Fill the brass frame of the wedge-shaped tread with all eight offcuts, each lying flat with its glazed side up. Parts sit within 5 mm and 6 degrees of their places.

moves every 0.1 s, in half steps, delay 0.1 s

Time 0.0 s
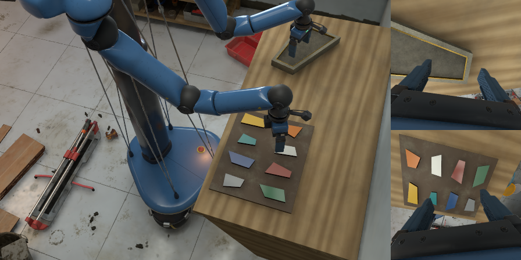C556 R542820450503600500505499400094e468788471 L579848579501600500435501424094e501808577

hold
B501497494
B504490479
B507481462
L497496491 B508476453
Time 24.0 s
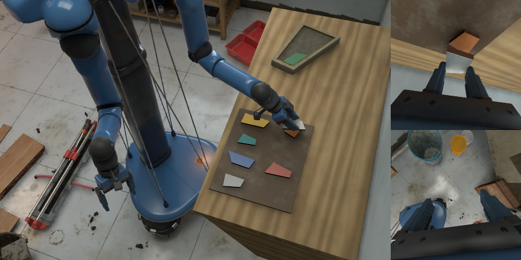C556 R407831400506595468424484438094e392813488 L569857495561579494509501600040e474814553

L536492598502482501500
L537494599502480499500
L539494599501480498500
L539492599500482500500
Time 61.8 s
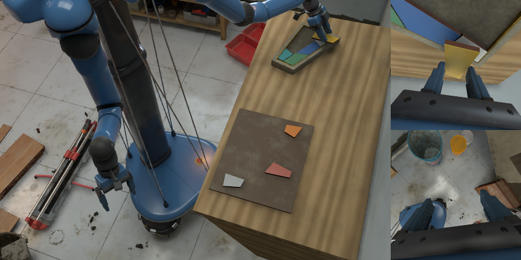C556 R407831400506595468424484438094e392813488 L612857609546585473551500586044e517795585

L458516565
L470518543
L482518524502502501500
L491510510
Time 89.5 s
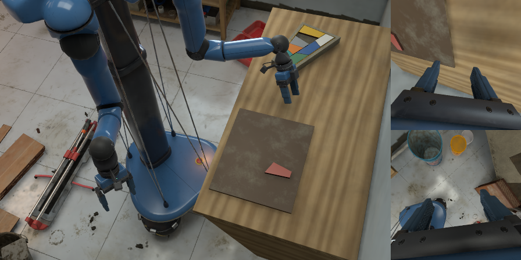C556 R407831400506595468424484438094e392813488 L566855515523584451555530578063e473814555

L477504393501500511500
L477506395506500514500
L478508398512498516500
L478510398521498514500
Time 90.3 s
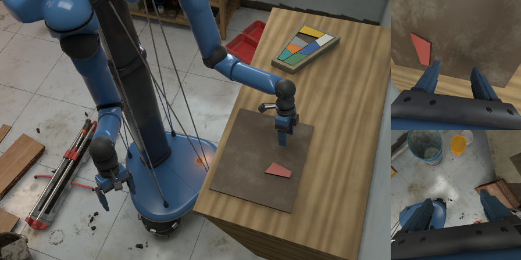C556 R407831400506595468424483438094e392813488 L555860467505597478546518587063e493808535

L478514406533496510500
L479518415525498505500
L481520430518498503500
L486522454510498503500
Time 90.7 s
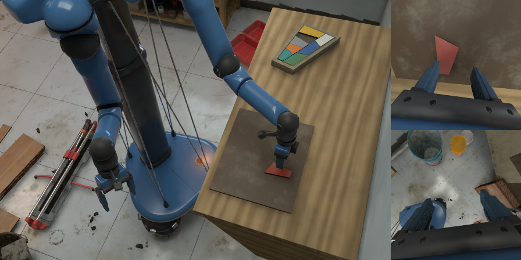C556 R407831399506595468424484438094e392813488 L550864448500600498543501590063e502797513

L493518475
L498512491500500500500
hold
hold
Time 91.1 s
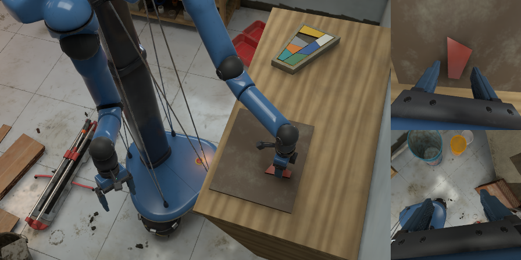C556 R407831400506595468424484438094e392813488 L549867445500600500542500591063e504794509

hold
L499510502
L499520504
L499526504
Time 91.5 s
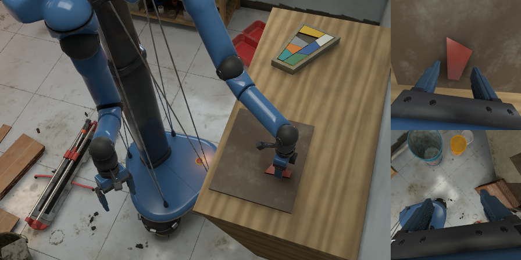C556 R407831399506595468424484438094e392813488 L549869445500600500543500591063e504794509

L499526502
L500518500
L500510500
hold
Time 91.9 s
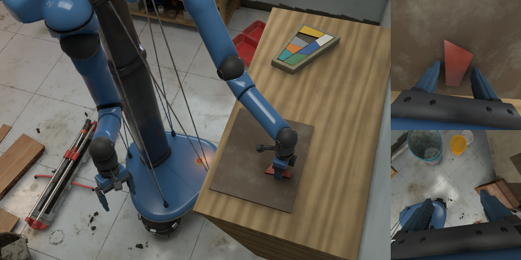C556 R407831399506595468424484438094e392813488 L549873446499600500543500591063e504793508

hold
L499500502501500498460
L499500502500500500460
L498500499498500499460
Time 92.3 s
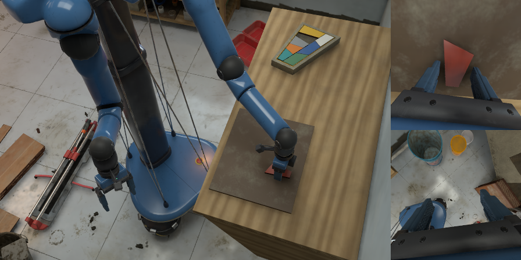C556 R407831399506595468424484438094e392813488 L549874446500600500543500590056e504793508

L500498500498500499460
L500500500500500500460
L500500500500500500490
L500498500500500500490
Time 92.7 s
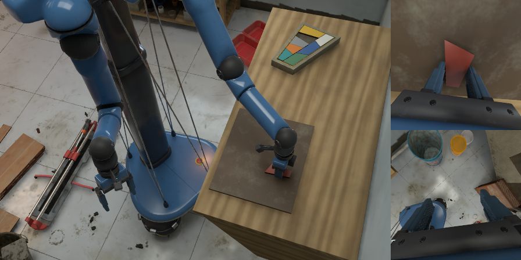C556 R407831400506595468424484438094e392813488 L549874446500600499543501591044e504793509

L500494500500500500490
L501486498
L498474499
L498464499
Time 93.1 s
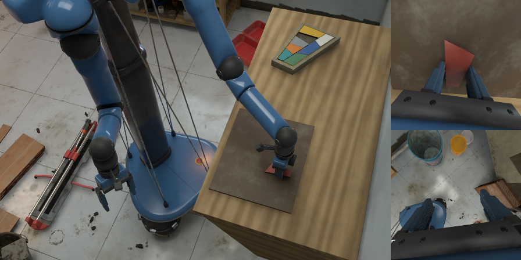C556 R407831399506595468424484438094e392813488 L549872445500600499543501590044e504794509

L498468501
L500478500
L502490501
L502496501
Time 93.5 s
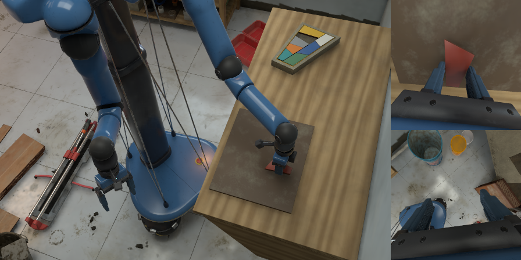C556 R407831400506595468424484438094e392813488 L549866446500600499543501590044e503795510

hold
hold
L502490513500494500500
L508480529498486499500
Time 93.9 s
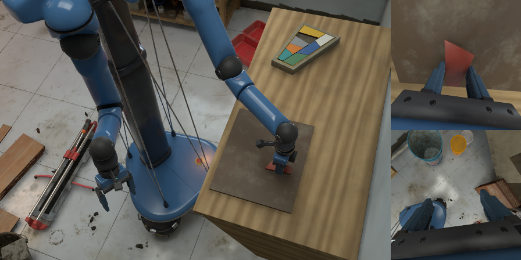C556 R407831399506595468424484438094e392813488 L549865447500600499541501591044e503796511

L512480550497476497500
L514482565493468494500
L515486569490466493500
L514490567488468490500
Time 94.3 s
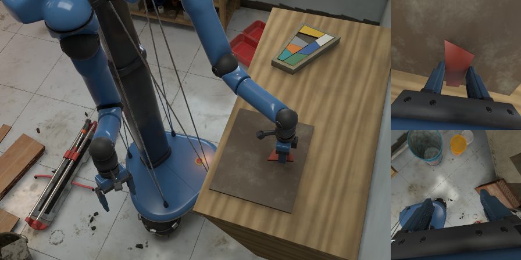C556 R407831399506595468424484438094e392813487 L552861459505600494520505598044e498804524

L514492565487470488500
L517494563485470487500
L518494560483470487500
L516494559484470485500
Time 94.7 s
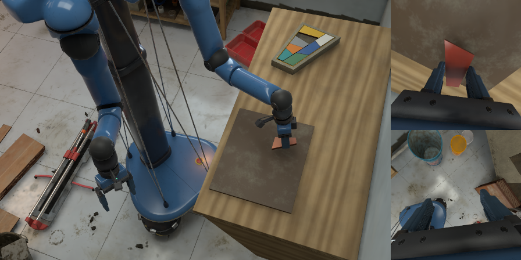C556 R407831399506595468424484438094e392813487 L556859473516597485498516599044e489810538

L515494561484470485500
L517496561482472484500
L517496561482472484500
L515496563483470487500
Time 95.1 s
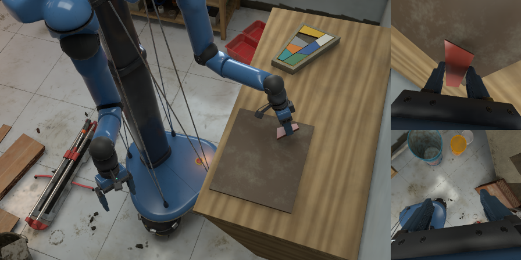C556 R407831400506595468424484438094e392813487 L560858487532592477479530593044e478813549

L516496565483470487500
L517496568485470487500
L517496570486468490500
L517494570486466492500
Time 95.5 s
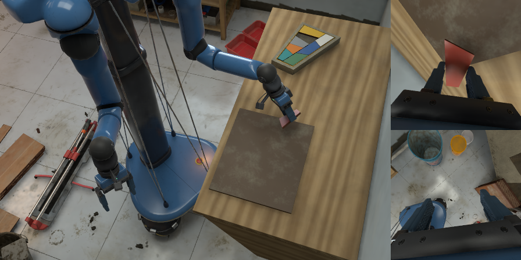C556 R407831399506595468424484438094e392813488 L563858502545586476461543581044e468814557

L518494572487466496500
L520496575489464501500
L521496577491464503500
L522498580491464503500
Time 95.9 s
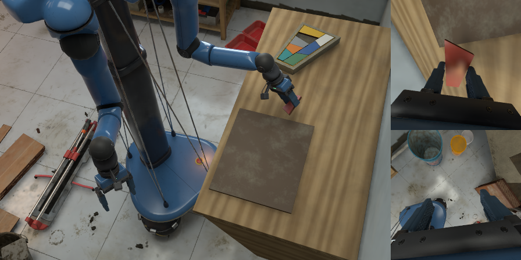C556 R407831400506595468424484438094e392813488 L568857518552583481442551564044e463813558

L520498579491464503500
L518496578491464502500
L518496578491466502500
L521498577491466503500
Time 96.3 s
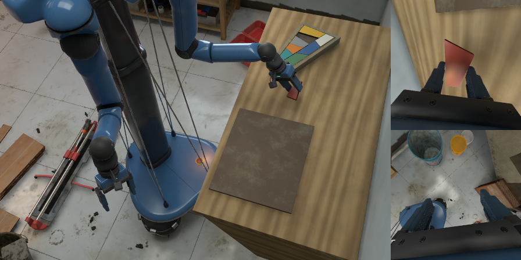C556 R407831399506595468424484438094e392813488 L572856536554583488426553542044e462813557

L521500577489464501500
L522500580489464501500
L520500579491464503500
L517500576491464508500
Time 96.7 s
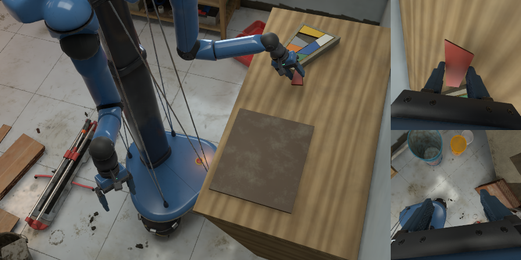C556 R407831399506595468424484438094e392813488 L577856553554584496417554515044e465813555

L518500572491466510500
L517502568492468514500
L519504564493468517500
L519504564492470519500
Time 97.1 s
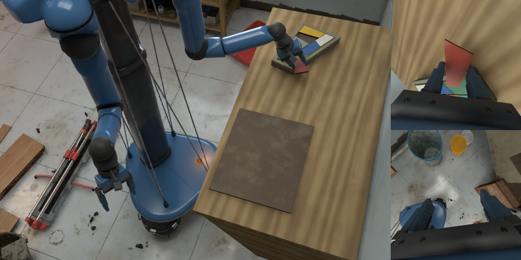C556 R407831399506595468424484438094e392813488 L581857568546589503412546490044e475814556

L517502563492470521500
L513502560491470522500
L514500558491472522500
L514500558492472521500
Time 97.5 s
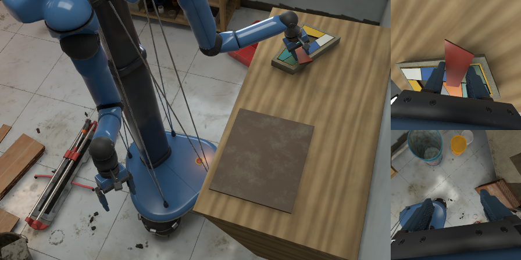C556 R407831399506595468424484438094e392813488 L584858580532595505410532470044e486812559

L514502558492470521500
L513502560492470521500
L513504562492470519500
L515506563492470519500
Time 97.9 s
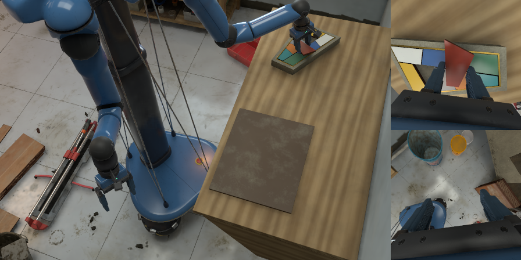C556 R407831399506595468424484438094e392813488 L587859595513599503417513446044e504806567

L516506565493468517500
L517506568496468513500
L517510563497470510500
L515512555498474506500
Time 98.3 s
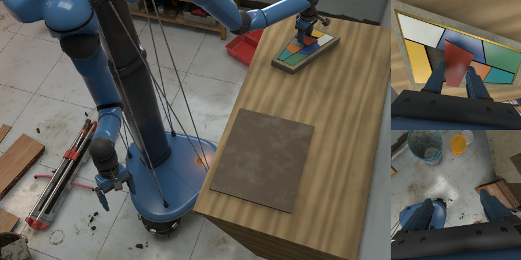C556 R407831400506595468424484438094e392813488 L591861610502600501432502427044e517798576

L510514538499480502500
L505514525500488500500
L503510511
L501502502
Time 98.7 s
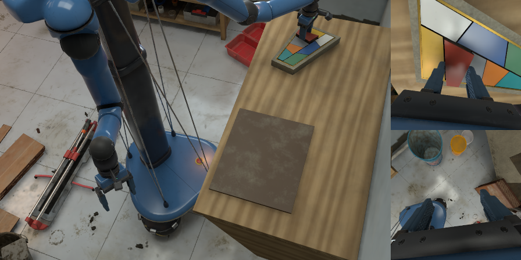C556 R407831400506595468424484438094e392813488 L593864616500600500440500420044e522794581

hold
hold
L500502500
L501506498
L501510498
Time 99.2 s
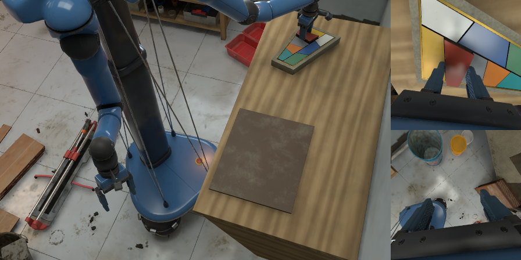C556 R407831399506595468424484438094e392813488 L593865616500600500439500420044e522794581

L500510500
L502508501
L502506501
hold
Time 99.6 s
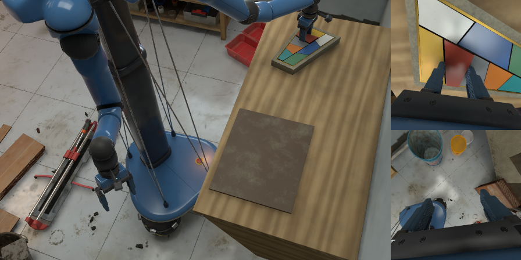C556 R407831400506595468424484438094e392813488 L593867616500600500439500420044e523793581

hold
hold
L498500501498498499500
L499500502498498499514
L499498502500500500507
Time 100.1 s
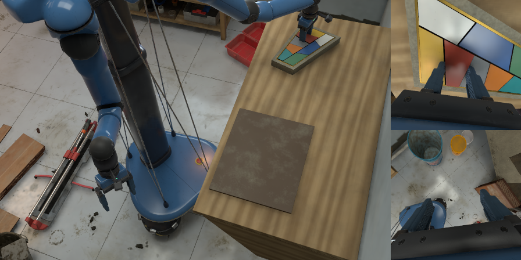C556 R407831399506595468424484438094e392813488 L593867616501600500440500420044e523793581

hold
hold
hold
hold
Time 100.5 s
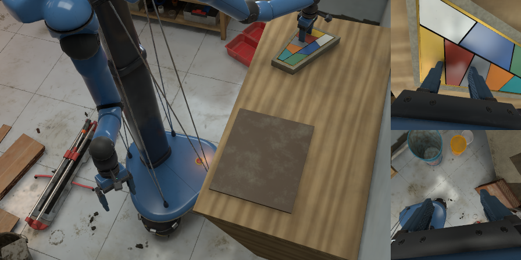C556 R407831400506595468424484438094e392813488 L593867616500600500440500420053e523793581

L501496498500500500460
L500480494501500498460
L498464487502502494463
L499454475506506485500
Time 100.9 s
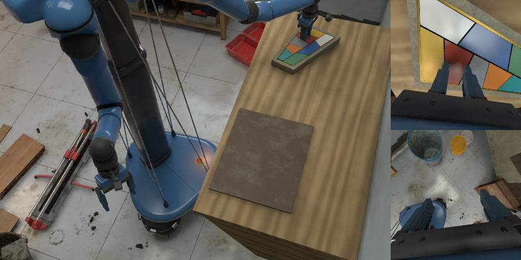C556 R407831400506595468424484438094e392813488 L593864615502600500440501420015e520795580

L501452463511508476540
L500462458515508471540
L499472460514508469540
L499476462514510467540
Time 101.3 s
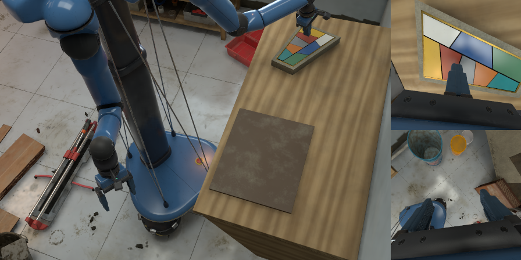C556 R407831399506595468424484438094e392813488 L593855607520598509437520425006e506805570

L499478460514510467540
L496478457512510468540
L496476449509512469540
L496472428507516477500
